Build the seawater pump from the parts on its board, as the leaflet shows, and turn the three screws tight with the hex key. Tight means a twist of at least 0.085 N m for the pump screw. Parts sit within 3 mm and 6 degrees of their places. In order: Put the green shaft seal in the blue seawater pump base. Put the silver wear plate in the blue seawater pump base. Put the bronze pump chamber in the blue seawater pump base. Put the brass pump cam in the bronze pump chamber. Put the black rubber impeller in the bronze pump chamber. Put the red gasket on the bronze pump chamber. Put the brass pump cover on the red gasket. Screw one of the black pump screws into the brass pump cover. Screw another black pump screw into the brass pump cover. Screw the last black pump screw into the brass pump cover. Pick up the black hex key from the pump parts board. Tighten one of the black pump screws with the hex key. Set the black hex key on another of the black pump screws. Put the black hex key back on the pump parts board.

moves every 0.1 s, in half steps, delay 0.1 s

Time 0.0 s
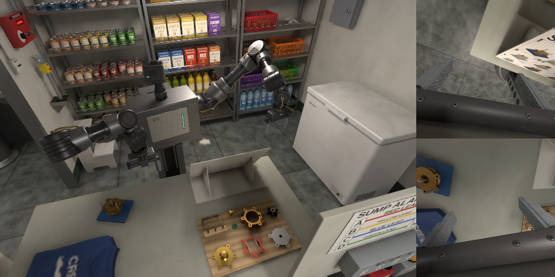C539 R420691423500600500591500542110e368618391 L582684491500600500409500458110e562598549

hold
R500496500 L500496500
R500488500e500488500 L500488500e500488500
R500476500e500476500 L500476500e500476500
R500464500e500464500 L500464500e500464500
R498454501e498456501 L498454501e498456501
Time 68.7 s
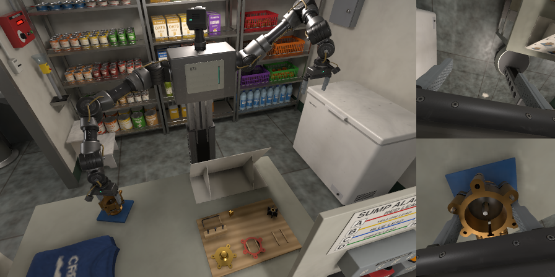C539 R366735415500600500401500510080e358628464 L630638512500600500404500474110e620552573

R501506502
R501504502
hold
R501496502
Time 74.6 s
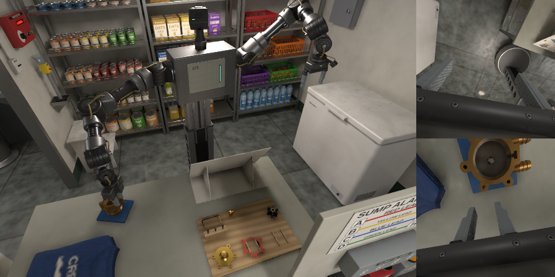C539 R386721406500600500507500600032e366626457 L634638534500600500407500462110e617552593

R502500499 B486499570
B486499574
B485499579
L499500503 B484499581
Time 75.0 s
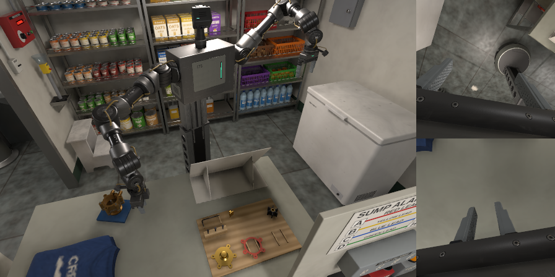C539 R420721395500600500486500599032e390626441 L636638572500600500417500444110e606552626

B484499581
B484499580
B485499578
B485499576
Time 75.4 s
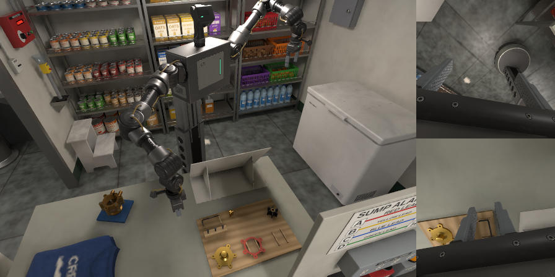C539 R461721392500600500463500593032e420626429 L628638616500600500433500426110e586552661

B486499572
B487499565
L499498498 B489499556
R497500499 L501498497 B490499548
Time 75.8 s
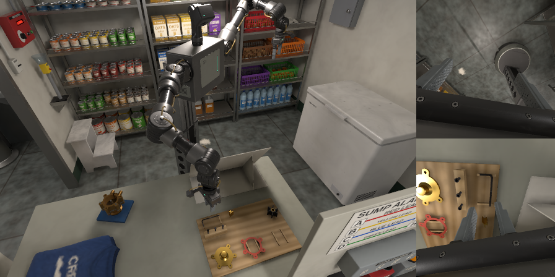C539 R499721399500600500442500582032e454626425 L609638655500600500452500412110e556552692

B492499538
L500500496 B494500530
R498502496 L500500496 B497500520
L503500497 B499500509
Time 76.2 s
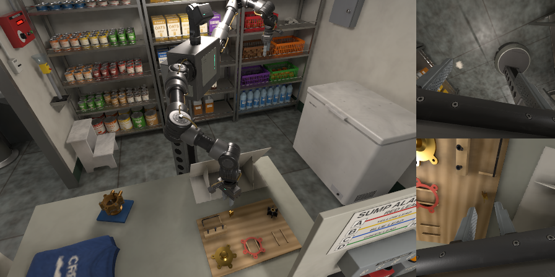C539 R516721404500600500434500575032e467626425 L598637671500600500462500407110e543552700

R497502499 L505500496
hold
R499500498
hold
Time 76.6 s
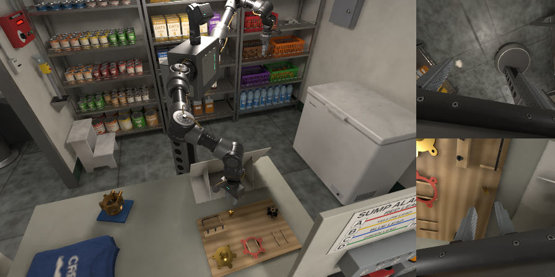C539 R517721405500600500433500574032e467626425 L598638672500600500463500407110e543552700

hold
hold
hold
R500500500 L500500500
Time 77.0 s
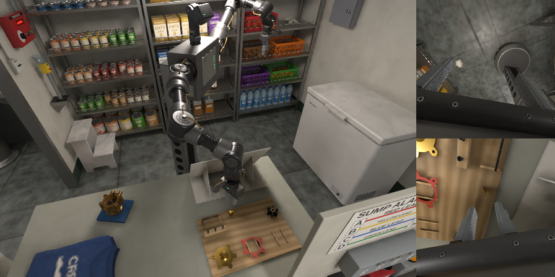C539 R517721405500600500433500574032e467626425 L598637672500600500463500407110e543552700

hold
hold
R500508500
R501522502
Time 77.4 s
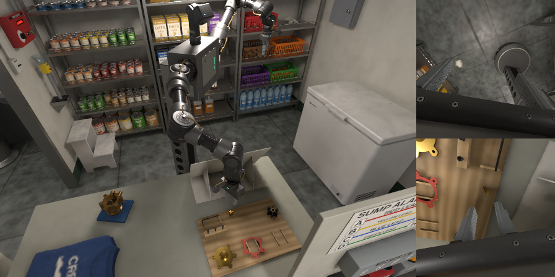C539 R517721405500600500433500574032e467626425 L598637672500600500463500407110e543552700

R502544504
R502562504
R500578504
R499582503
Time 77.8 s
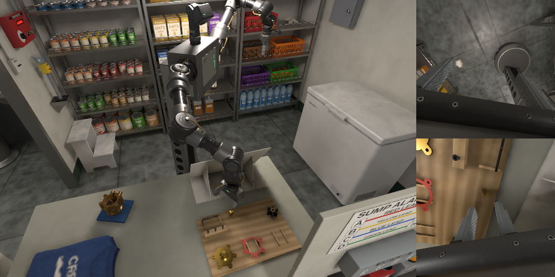C539 R517731405500600500433500574032e470632427 L598638672500600500463500407110e543552700

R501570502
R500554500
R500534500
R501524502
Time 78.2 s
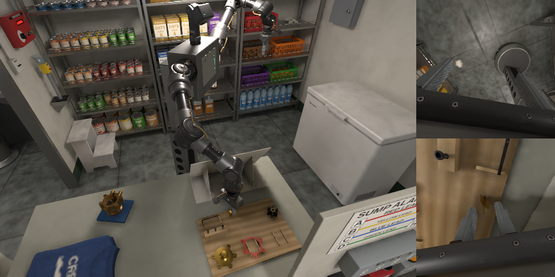C539 R517743405500600500433500574032e473638429 L598637672500600500463500407110e543552700

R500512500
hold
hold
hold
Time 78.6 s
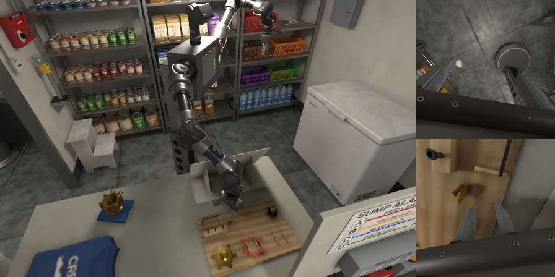C539 R517746405500600500433500574032e475640430 L598637672500600500463500407110e543552700

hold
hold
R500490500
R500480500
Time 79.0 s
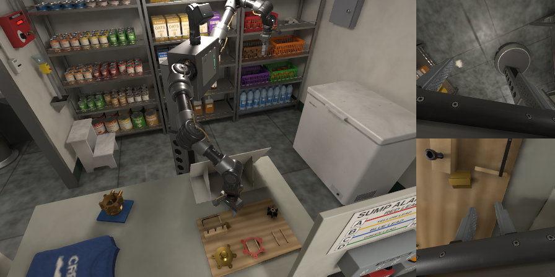C539 R517746405500600500433500574032e474640429 L598637672500600500463500407110e543552700

R499462498
R496446495
R485428485
R474420474
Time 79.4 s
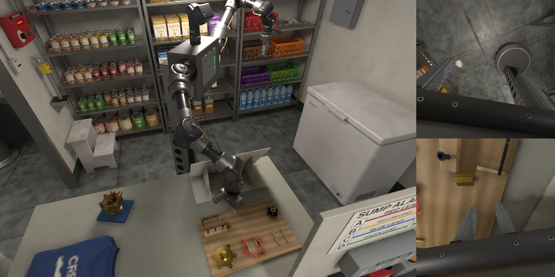C539 R517738405500600500433500574032e470634427 L598638672500600500463500407110e543552700

R467428469
R468444470
R475464478
R486478487
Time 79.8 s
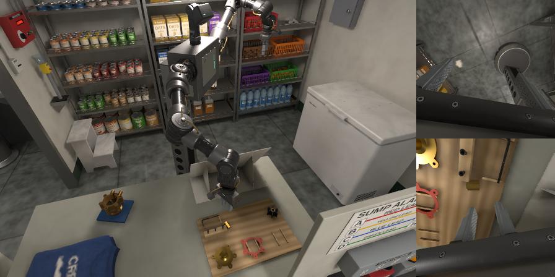C539 R511726400500600500433500574032e464628425 L598637672500600500463500407110e543552700

R493490494
hold
hold
hold
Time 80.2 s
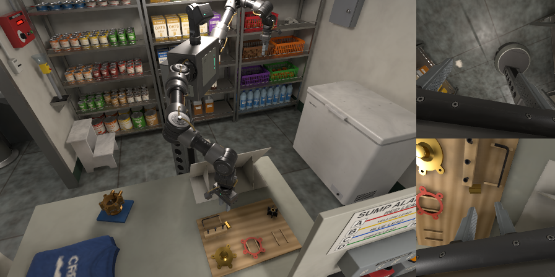C539 R509723398500600500433500574032e462627425 L598638672500600500463500407110e543552700

R503506497500504500512
R506514493500508500500
R510530487500514500500
R514546481500520500500e541522508
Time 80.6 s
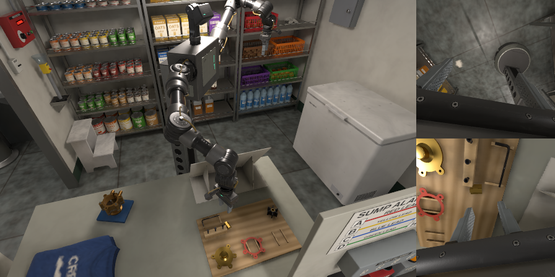C539 R510725396500600500437500578044e465628426 L598637672500600500463500407110e543552700

R518564477500526500500
R519572474500530500500
R512580482500520500500
R504576489
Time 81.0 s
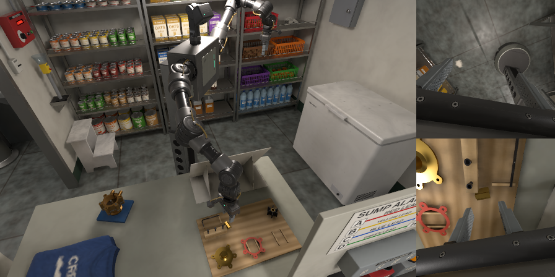C539 R514739392500600501451499587044e477638430 L598638672500600500463500407110e543552700

R500564496497502499500
R499544498
R500530500
R500522500
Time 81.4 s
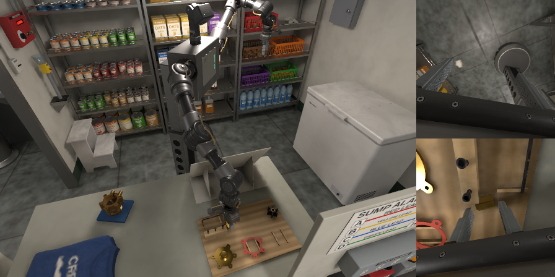C539 R514749391500600500452500588044e483646434 L598637672500600500463500407110e543552700

hold
hold
R500500500
hold
hold
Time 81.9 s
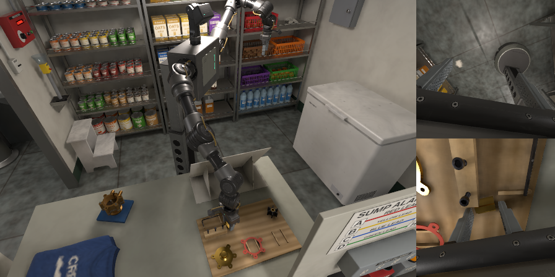C539 R514751391500600500452500588044e484647435 L598638672500600500463500407110e543552700

hold
R500500500501500502460
R500500500501500502460
R500500500500500500460
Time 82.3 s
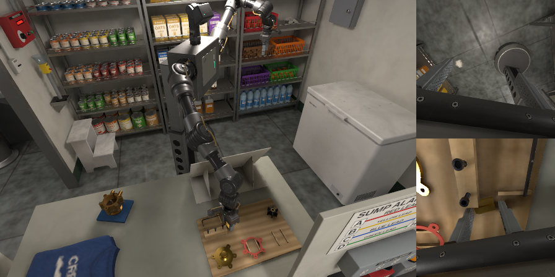C539 R514751391500600500452500588044e484647435 L598637672500600500463500407110e543552700

R498500501500500500467
hold
R498492501
R499482498
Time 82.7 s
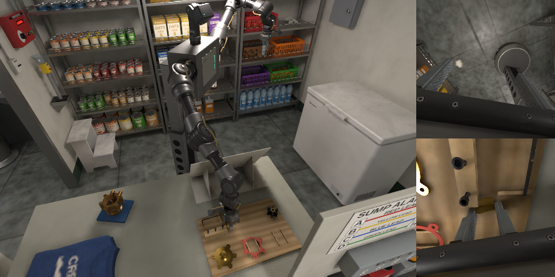C539 R514751392500600500452500588033e484647435 L598637672500600500463500407110e543552700

R499468498
R500456500500498500500
R498444505500496500500
R500440511500492500500
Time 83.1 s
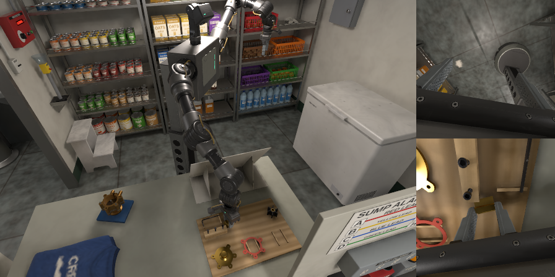C539 R514746392500600500452500588033e481643432 L598638672500600500463500407110e543552700

R502454514500480500500
R502476514502468499500
R503492512502460499500
R503496512500458500500
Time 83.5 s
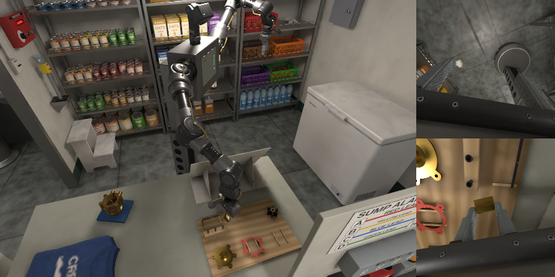C539 R514736394500600500438500579033e474635428 L598637672500600500463500407110e543552700

R504498514500458500500
R503498516500458500500
R503500516500460500500
R503500516500460500500
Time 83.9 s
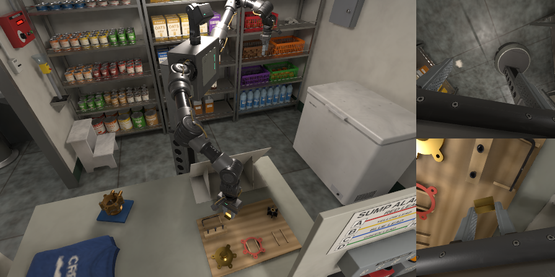C539 R515736397500600500418500557033e473634428 L598637672500600500463500407110e543552700

R503500516500460500500e498486496
R503500516500460500500
R503500516500460500500
R503500516500460500500
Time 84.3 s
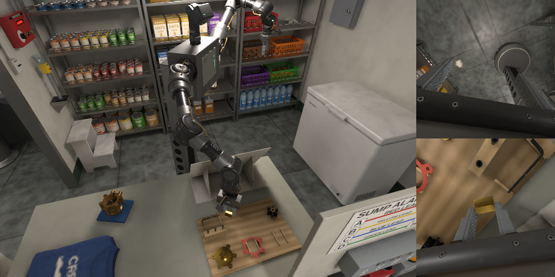C539 R515736400500600500407500536033e472632427 L598638672500600500463500407110e543552700

R503502516500458500500
R504502514500460500500
R503504512500462500500
R502506510500468500500
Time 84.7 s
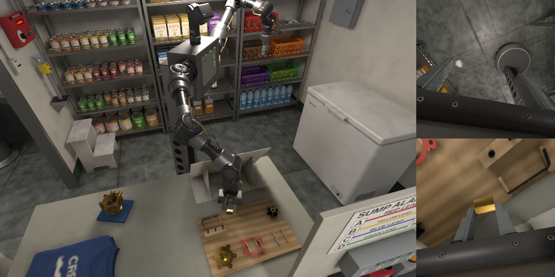C539 R516737403500600500400500508033e472631427 L598637672500600500463500407110e543552700

R502516510500480500500
R502528510500490500500
R501540508
R502544504
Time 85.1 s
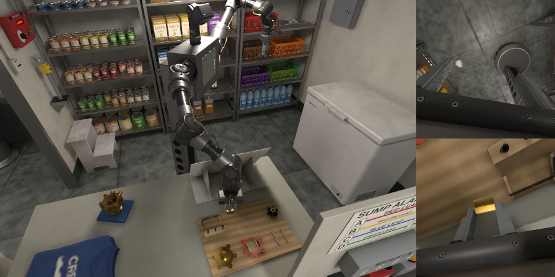C539 R516740405500600500400500492033e473632427 L598637672500600500463500407110e543552700

R500538500
R500528500
R498514501
hold
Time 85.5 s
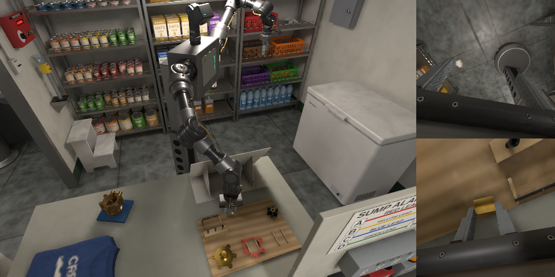C539 R516748405500600500400500492033e476638429 L598637672500600500463500407110e543552700

hold
hold
hold
R499502498
R499504498502498499500
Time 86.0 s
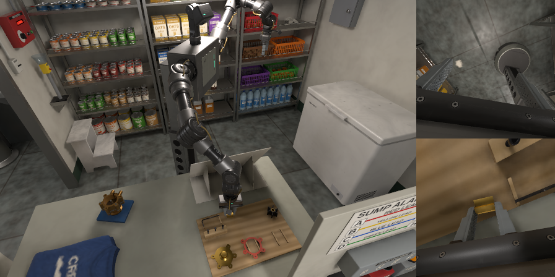C539 R516748405500600500400500492033e476638429 L598637672500600500463500407110e543552700

R499506498
R500506500
R500508500
R500508500
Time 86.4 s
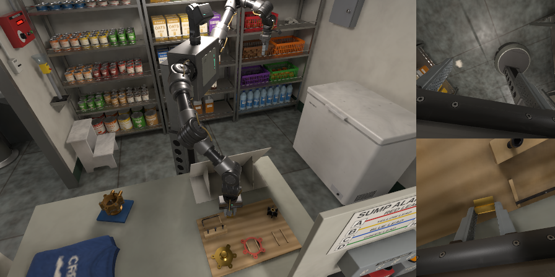C539 R516749405500600501400500491033e477639430 L598637672500600500463500407110e543552700

R500506500
R499506498
hold
R500502500
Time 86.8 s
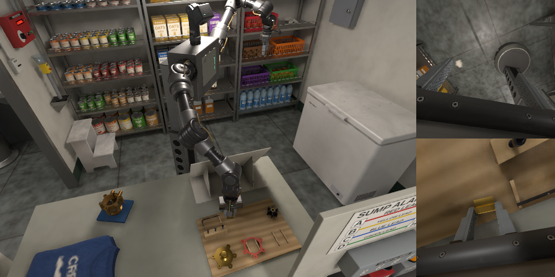C539 R516751405500600501400500491033e478640430 L598637672500600500463500407110e543552700

R500500500
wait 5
R500500500500500500517
hold
hold
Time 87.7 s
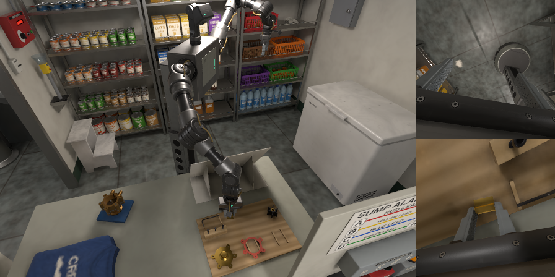C539 R516751405500600501400500491033e478640430 L598637672500600500463500407110e543552700

hold
R501498502
R501494502
R500486500
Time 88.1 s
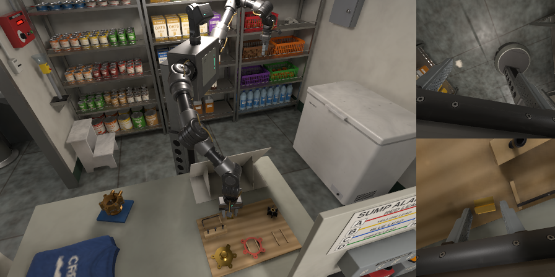C539 R516751405500600501400500491050e477640430 L598637672500600500463500407110e543552700

R499472498
R499460498
R500452500
R499456503
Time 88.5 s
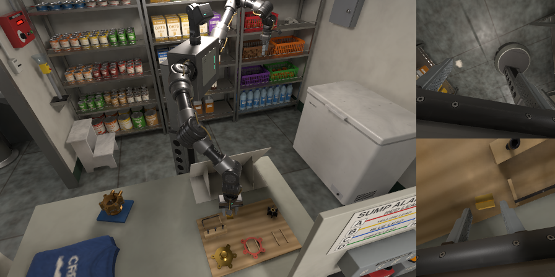C539 R516746405500600500400500491050e475636429 L598638672500600500463500407110e543552700

R500464500
R500478500
R500488500
hold
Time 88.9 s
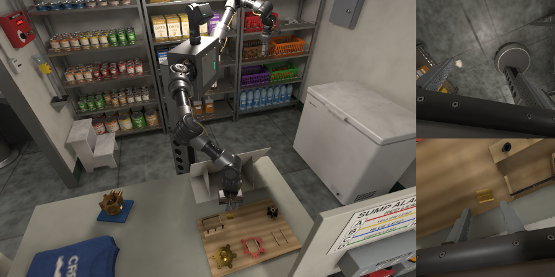C539 R516739405500600500400500491050e472632427 L598637672500600500463500407110e543552700

R500500500
hold
hold
R500494500
R500486500
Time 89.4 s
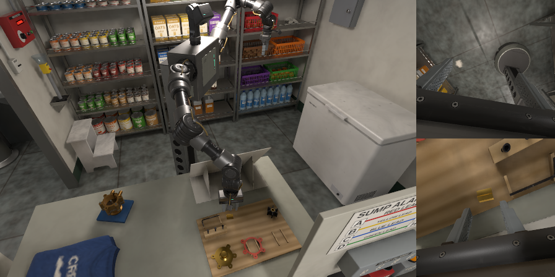C539 R516738405500600501400500491050e472632427 L598637672500600500463500407110e543552700

R500482500
R501484502500494500500
R498490501500464500500
R498496501500430500500
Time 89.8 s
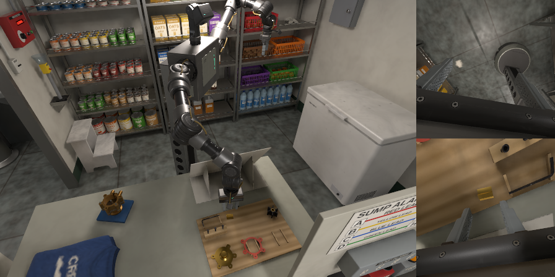C539 R516735405500600501401500487050e471630427 L598637672500600500463500407110e543552700

R500498500500412500500
R500500500500406500500
R500500500500404500500
R500500500499404498500e508484499
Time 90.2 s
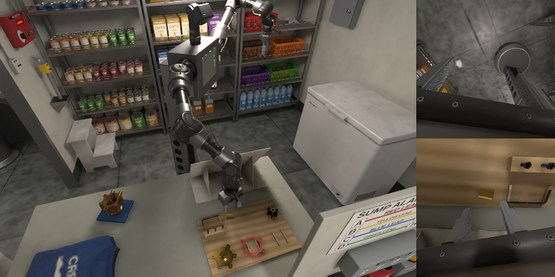C539 R516735405500600501425500434050e473628426 L598637672500600500463500407110e543552700

R500500500499404498500
R500500500499412498472
R500498500499442498500
R500498500499474494500
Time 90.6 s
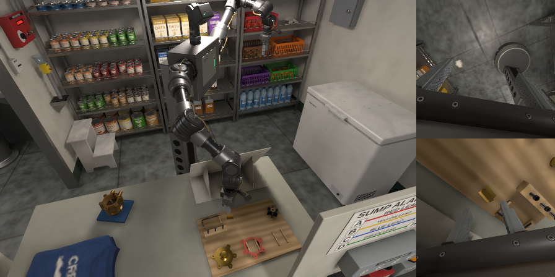C539 R516735405501600500478500402040e474625426 L598638672500600500463500407110e543552700

R497498499500492485500
R497496497499494477500
R494494496498494470500
R495494498499492463500
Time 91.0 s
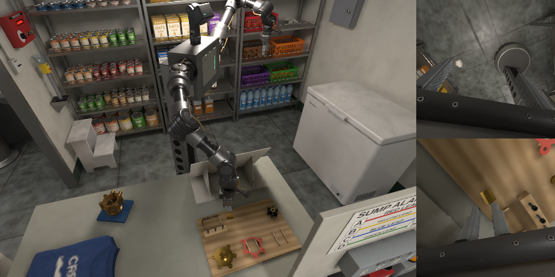C539 R516734405512599500486501401022e463624425 L598638672500600500463500407110e543552700

R495494498500490461500
R495492498500490459500
R495490498498490460500
R495488498497490458500
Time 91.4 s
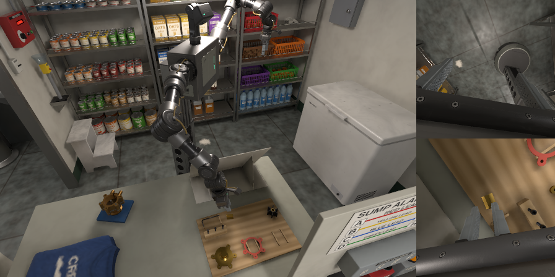C539 R515733404537593501494503400022e447625425 L598637672500600500463500407110e543552700

R495488498499490457500
R493488499499488457500
R493488499498488460500
R492488497499490461500
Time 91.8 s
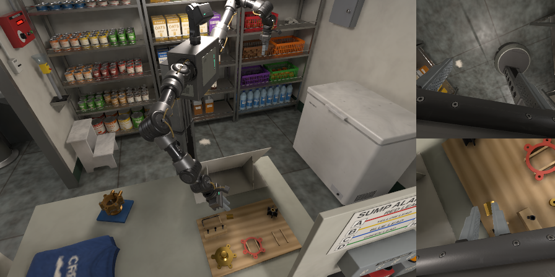C539 R514731404561579503502502400022e439626426 L598637672500600500463500407110e543552700

R495490498500492465500
R496492500500492470500
R496494502499494478500
R496496502499496487500
